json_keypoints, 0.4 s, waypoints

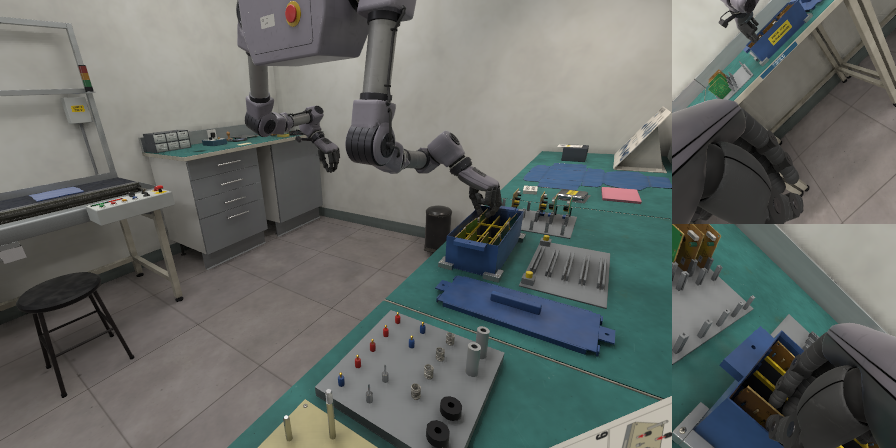R 297 -374 82, -3 -9 -100, 15 -98 9, 5, tips 15 38 123, 21 58 125, 5 58 125, -11 40 65, -27 38 58. L 408 323 121, 5 -9 -99, 10 99 -9, 8, tips 15 -35 124, 21 -58 125, 5 -58 125, -11 -40 66, -27 -38 59. Base. Camera -670 -659 427, 69 62 -36, 65 -76 -6
{"right": {"points": [300.5, -362.8, 201.2, 295.2, -361.3, 80.6, 299.1, -386.2, 82.8], "thumb": [15.3, 37.7, 123.3], "index": [21.4, 58.2, 125.0], "middle": [5.0, 57.8, 125.2], "ring": [-11.3, 40.2, 65.2], "little": [-27.2, 38.3, 58.1]}, "left": {"points": [402.2, 334.4, 240.5, 409.2, 336.9, 120.0, 406.3, 309.2, 122.5], "thumb": [15.0, -35.4, 124.2], "index": [21.5, -58.5, 125.0], "middle": [5.0, -58.3, 125.4], "ring": [-11.3, -40.1, 65.6], "little": [-27.1, -37.6, 59.2]}, "base": [0.0, 0.0, 0.000]}

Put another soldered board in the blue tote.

{"right": {"points": [300.1, -360.7, 203.4, 294.2, -354.8, 82.5, 298.8, -388.1, 85.3], "thumb": [14.3, 28.7, 125.8], "index": [21.4, 57.4, 125.1], "middle": [5.0, 57.9, 125.5], "ring": [-11.4, 40.2, 65.6], "little": [-27.4, 38.0, 59.3]}, "left": {"points": [402.4, 335.3, 240.4, 408.8, 337.6, 119.8, 406.0, 310.7, 122.2], "thumb": [14.7, -35.9, 124.2], "index": [21.3, -58.5, 125.0], "middle": [5.0, -58.4, 125.4], "ring": [-11.4, -40.1, 65.7], "little": [-27.6, -37.5, 58.8]}}
